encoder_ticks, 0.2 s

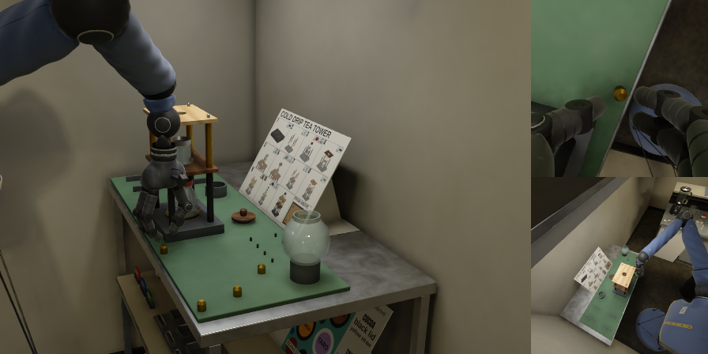R joints 121 42 -128 129 -66 10 -35, 584 -235 74, -4 -2 -100, -90 -44 5, 30, tips 0 -27 177, 15 25 178, -15 25 178. Torso joints 602. Base. Camera 482 -1605 643, 24 92 -31, 97 -25 1
3427,2525,594,3515,1302,2164,1651,30,0,-27,177,15,25,178,-15,25,178,602,0,0,2048

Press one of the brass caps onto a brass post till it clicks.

3426,2526,594,3515,1303,2163,1650,30,0,-27,177,15,26,178,-15,26,178,602,0,0,2048
